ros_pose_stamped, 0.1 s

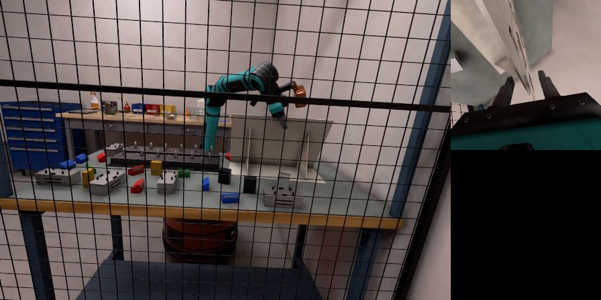R 708 259 244, -28 60 -75, -83 23 50, 51. Base. Camera 1563 -169 346, -95 20 -25, 19 98 6
pose: {position: {x: 0.7084, y: 0.2590, z: 0.2441}, orientation: {x: -0.509, y: 0.784, z: 0.351, w: 0.047}}
gripper: {position: 0.0505}
base: {forward: 0.0000, left: 0.0000, turn_left: 0.000}

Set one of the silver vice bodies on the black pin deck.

pose: {position: {x: 0.7086, y: 0.2589, z: 0.2445}, orientation: {x: -0.511, y: 0.785, z: 0.348, w: 0.049}}
gripper: {position: 0.0105}
